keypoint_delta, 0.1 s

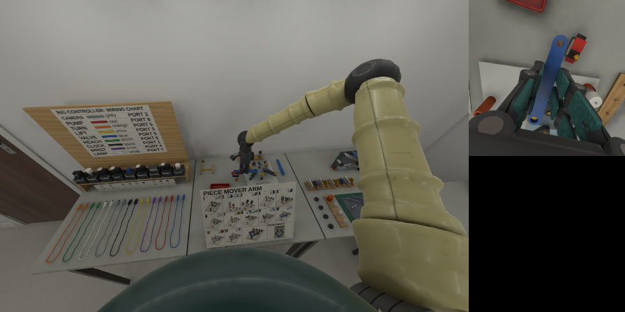R 58 720 605, 0 100 0, -4 0 100, 20. Base. Head -5 45. Camera 834, 0 71 71, 100 0 0

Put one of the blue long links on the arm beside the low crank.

R505499496499501520503501481
